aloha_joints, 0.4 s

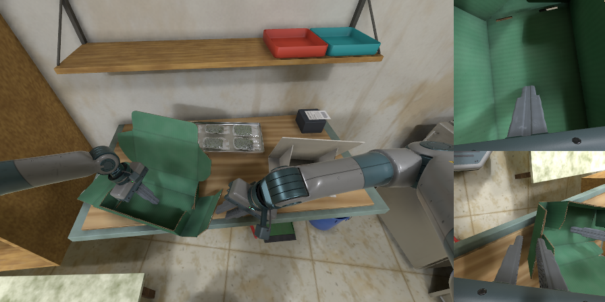R joints 69 35 -94 138 -134 66 -55, 421 7 973, 21 50 -84, 23 81 54, 24. L joints 68 58 -97 105 84 -53 -63, 533 278 850, 3 -33 -94, -95 29 -13, 0. Torso joints 812. Base. Head 0 46. Camera 133 0 1538, 69 0 -72, 0 -100 0
[1.185, 1.008, -1.693, 1.827, 1.469, -0.928, -1.102, 0.00, 1.208, 0.603, -1.649, 2.410, -2.343, 1.155, -0.965, 0.19, 0.812, 0.000, 0.000, 0.000, -0.002, 0.802]

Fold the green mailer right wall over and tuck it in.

[1.168, 0.996, -1.699, 1.807, 1.471, -0.913, -1.114, 0.00, 1.099, 0.705, -1.664, 2.411, -2.497, 1.020, -1.020, 0.19, 0.811, 0.000, 0.000, 0.000, -0.002, 0.801]
